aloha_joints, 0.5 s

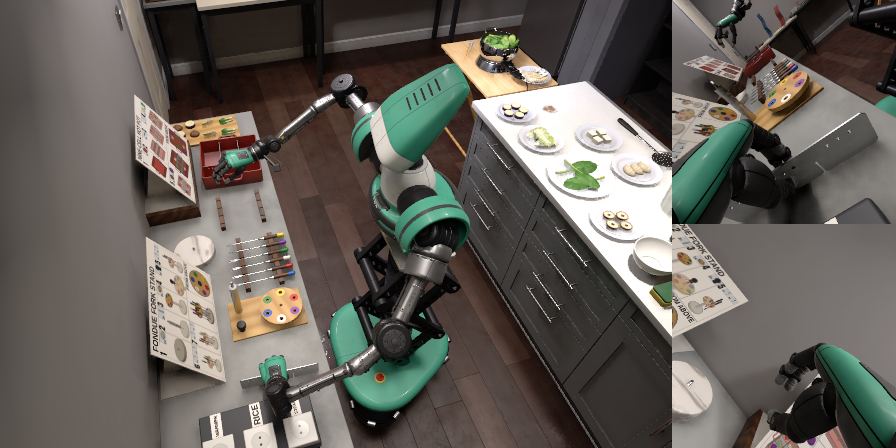R joints 30 91 -51 106 -73 -11 145, 543 -407 232, 67 0 -75, 70 34 63, 30, tips 15 24 125, 24 69 125, 6 70 125, -10 40 66, -22 39 60. L joints 44 39 -37 49 103 -87 -103, 491 287 40, -1 -24 -97, 4 97 -24, 8, tips 15 -36 124, 23 -59 125, 6 -59 125, -10 -41 66, -21 -39 60. Torso joints 332. Base. Camera 516 967 1435, -19 -65 -74, -96 28 0
[0.763, 0.682, -0.649, 0.852, 1.801, -1.520, -1.794, 0.08, 0.015, -0.036, 0.124, 0.023, -0.059, 0.125, 0.006, -0.059, 0.125, -0.010, -0.041, 0.066, -0.021, -0.039, 0.060, 0.529, 1.592, -0.898, 1.853, -1.273, -0.196, 2.528, 0.31, 0.015, 0.024, 0.125, 0.024, 0.069, 0.125, 0.006, 0.070, 0.125, -0.010, 0.040, 0.066, -0.022, 0.039, 0.060, 0.332, 0.000, 0.000, 0.000]

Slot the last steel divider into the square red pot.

[0.763, 0.682, -0.650, 0.851, 1.801, -1.520, -1.794, 0.00, 0.014, -0.039, 0.125, 0.023, -0.050, 0.125, 0.006, -0.054, 0.125, -0.010, -0.041, 0.066, -0.021, -0.039, 0.060, 0.529, 1.592, -0.898, 1.852, -1.273, -0.196, 2.528, 0.32, 0.015, 0.025, 0.125, 0.024, 0.069, 0.125, 0.006, 0.069, 0.125, -0.010, 0.040, 0.065, -0.021, 0.039, 0.060, 0.332, 0.000, 0.000, 0.000]
